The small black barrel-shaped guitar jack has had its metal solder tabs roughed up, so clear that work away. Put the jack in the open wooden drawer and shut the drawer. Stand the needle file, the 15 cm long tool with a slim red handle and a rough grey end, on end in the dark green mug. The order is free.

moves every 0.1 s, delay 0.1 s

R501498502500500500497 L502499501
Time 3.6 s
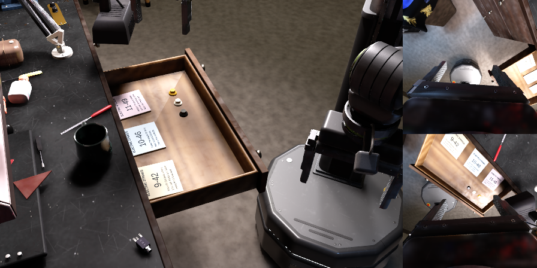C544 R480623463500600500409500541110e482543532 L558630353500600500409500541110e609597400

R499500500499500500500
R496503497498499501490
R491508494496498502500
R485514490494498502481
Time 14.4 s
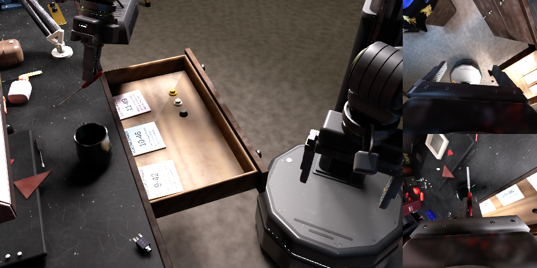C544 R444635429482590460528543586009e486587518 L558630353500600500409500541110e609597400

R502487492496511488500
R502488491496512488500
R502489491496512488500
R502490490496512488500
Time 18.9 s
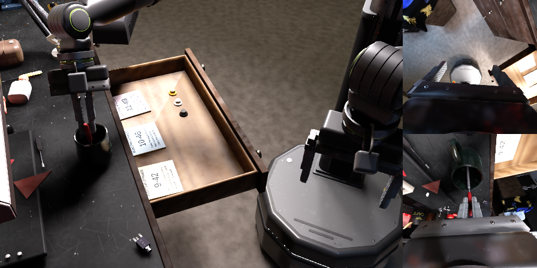C544 R446649404510586449598500519009e490600486 L558630353500600500409500541110e609598400

R501501500
R501502500500500500528
R502503500
hold
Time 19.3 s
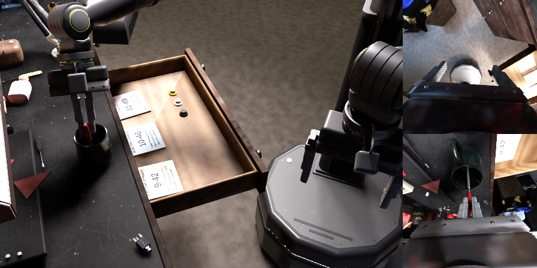C544 R446649403510585449598500519009e490600486 L558630353500600500409500541110e609597400

hold
hold
hold
hold
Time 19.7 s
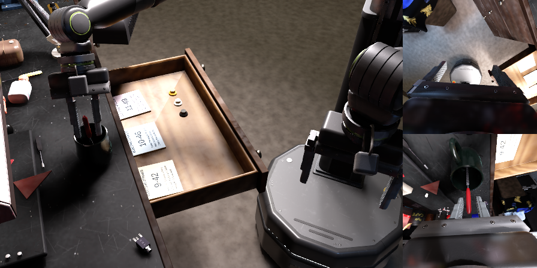C544 R446651403510586449598500519037e490600486 L558630352500600500409500541110e609598400

hold
R501497502
R501495503
R501491506
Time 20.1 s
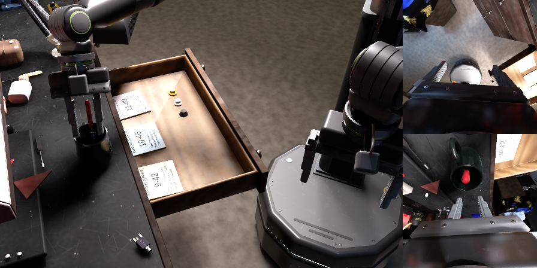C544 R446650404510586449598500519037e490600486 L558630353500600500409500541110e609598400

R500485509
R499479511
R499474511501499500500
R499472509502497500500
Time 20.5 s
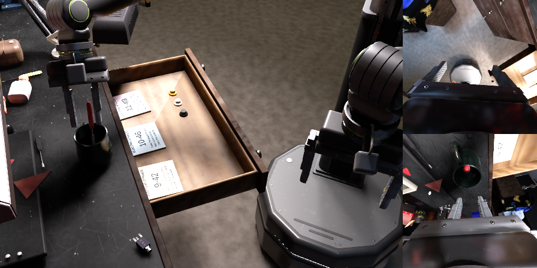C544 R445643408510586450598500519037e487596492 L558630353500600500409500541110e609598400

R500473506502496500500
R501477505503495501500
R502484504503495501500
R502489502
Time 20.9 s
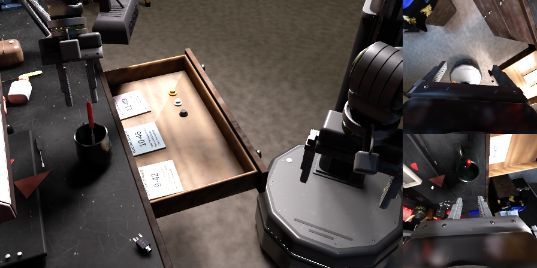C544 R444633410512588454597500525037e484592492 L558630353500600500409500541110e609598400

R502494501500499500500
R501497501500499500500
hold
R502499500
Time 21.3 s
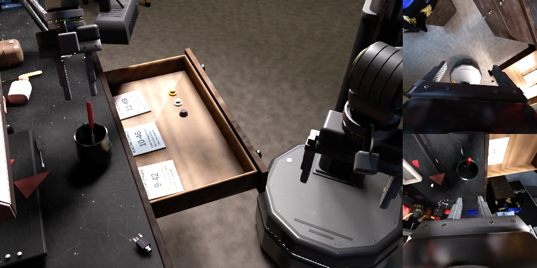C544 R444631410513588455596500527037e484591492 L558630353500600500409500541110e609598400

hold
hold
R504498497501499500500
R507497492501498501500
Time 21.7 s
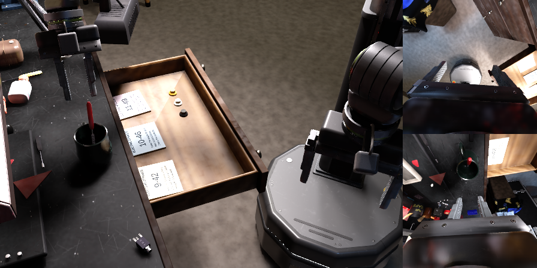C544 R445631410513588455596500528037e484591491 L558630353500600500409500541110e609598400

R511497485501497502500
R514497480502495503500
R517496475503494503500
R518495472503493503500
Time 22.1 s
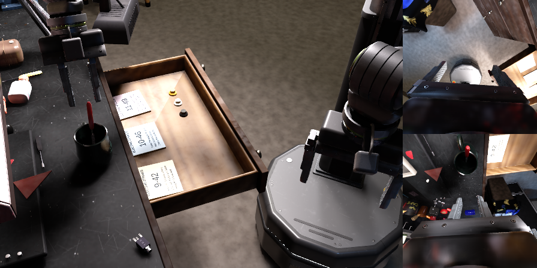C544 R449630402513590458594502534037e486593482 L558630353500600500409500541110e609598400

R518495471503493503500
R518496472503493503500
R519496473503493503500
R519496473504493503500
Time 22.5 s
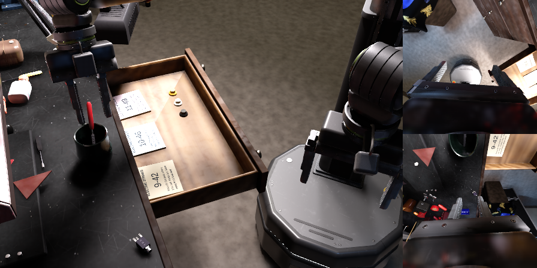C544 R457629389514592464590504544037e490595467 L558630352500600500409500541110e609598400

R519496472504493504500
R520496471503493504500
R520497472503493503500
R520496472503493503500
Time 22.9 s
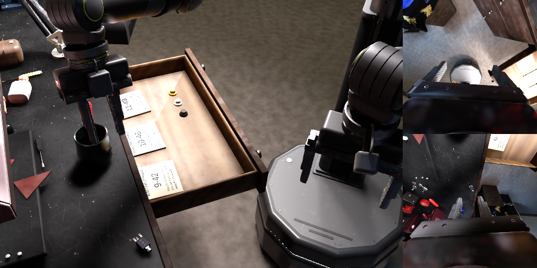C544 R465628376512595471584506554037e497593452 L558630353500600500409500541110e609598400

R519496473503493503500
R519496474503493503500
R517496476502494503500
R514496480502495503500
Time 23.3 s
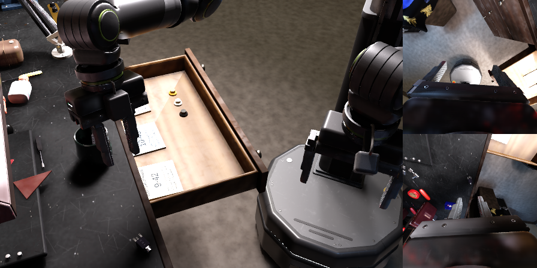C544 R473627364511597476578506563037e503588438 L558630353500600500409500541110e609598400

R510497487502496502500
R506498493
R503498497
R502498500
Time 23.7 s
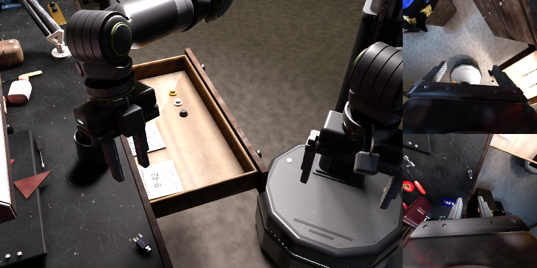C544 R476626358511597479574506566037e506585433 L558630353500600500409500541110e609598401

hold
hold
hold
R502502501e501499497 L502502501e500500497
R502507501e501504497 L502508501e500506497
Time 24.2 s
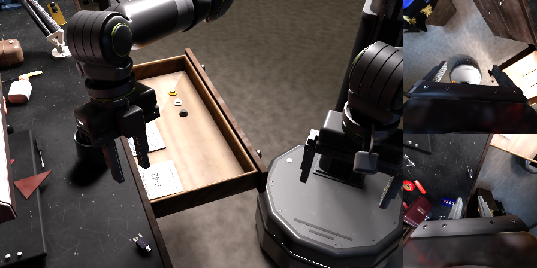C544 R476626358510597479575506566037e506586433 L558630353500600500409500541110e609598401

R501513502e500511497 L501514501e500512496
R501518501e500515497 L501519501e500517496
R501523501e501518497 L501523500e500519497
R502525501e502519497 L502526501e501520498
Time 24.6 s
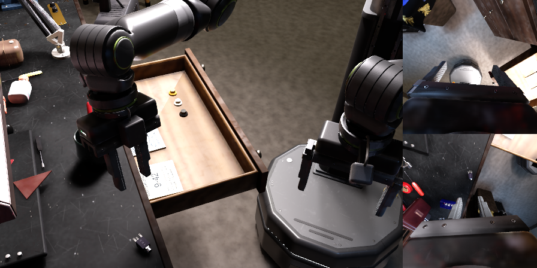C544 R476634358510597479575506566037e506594433 L558637353500600500409500541110e609606401

R502522502e501518497 L502523501e501519498
R502519502e501516496 L502519501e500518497
R502518501e501516496 L501518501e500517497
R502519501e501516496 L501519501e500517497
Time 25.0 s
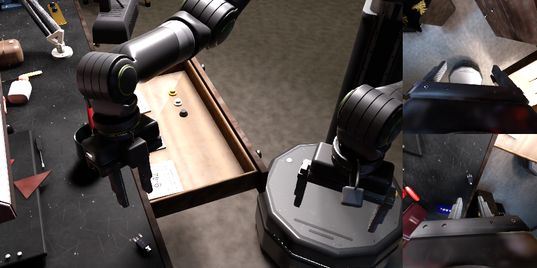C544 R476644358510597479575506566037e506603434 L558648353500600500409500541110e609616401

R502519501e501516496 L501519501e500517497
R502519501e501516497 L502519501e500518497
R502518501e501516497 L502519501e500518497
R502518501e500516497 L502519500e500517496
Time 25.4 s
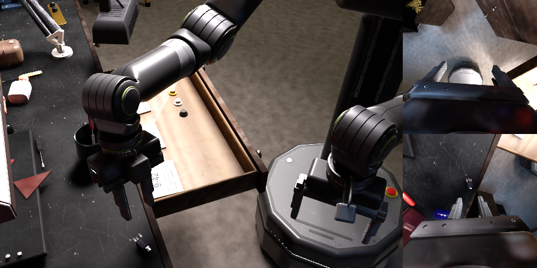C544 R476653358510597479575506566037e506612434 L558657353500600500409500541110e609625401

R501518501e500516497 L501519500e500517496
R501519501e500517497 L501520501e500518497
R501520502e501517497 L501520501e500519497
R502519502e501517497 L502519501e500518497
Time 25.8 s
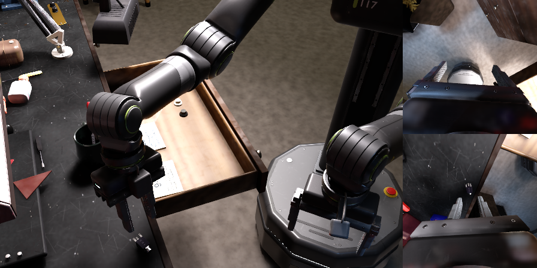C544 R476662358510597479575506566037e506621433 L558666353500600500409500541110e609634401

R502515501e500515497 L502515501e500516496
R502509501e500512496 L502510501e499513496
hold
R501499501
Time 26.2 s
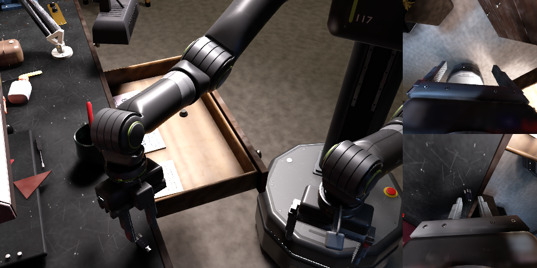C544 R476669358510597479575506566037e506628433 L558672353500600500409500541110e609640400

hold
hold
hold
R502502500500499500503
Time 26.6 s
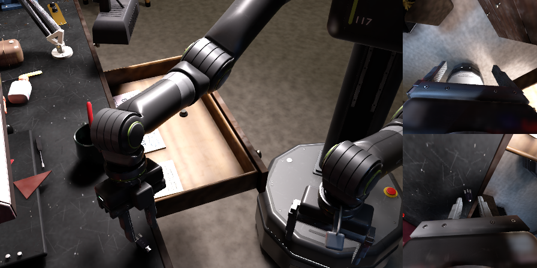C544 R476668358510597479575506566037e506627433 L558672353500600500409500541110e609640400

R502504500
R502507499
R502510498500500501497
R502511497
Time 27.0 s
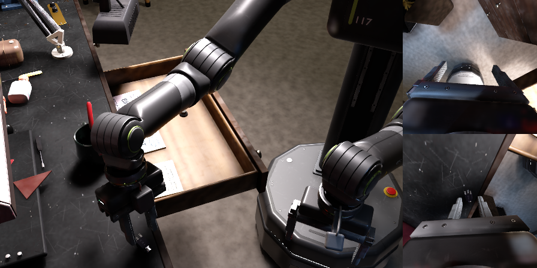C544 R476671358511597479574506567038e507627432 L558672353500600500409500541110e609640400

R502510497
R502507499
R502504500
hold
